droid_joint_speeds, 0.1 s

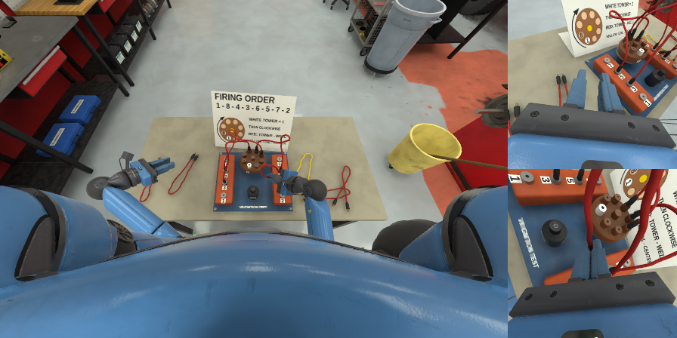R joints -5 -24 133 -149 72 -84, 393 -75 163, 51 54 -66, 84 -18 50, 6. L joints 53 -1 115 67 -105 110, 431 349 222, 66 -61 -44, -68 -73 0, 23. Torso joints 806. Base. Head 0 63. Camera 93 0 832, 45 0 -89, 0 -100 0

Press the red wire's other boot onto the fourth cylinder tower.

[-0.19, 0.14, 0.15, 0.15, 0.39, 0.38, 0.96, 0.00, 0.00, 0.00, 0.00, 0.00, 0.00, 0.76, 0.000, 0.000, 0.000, 0.00, 0.00, 0.00]
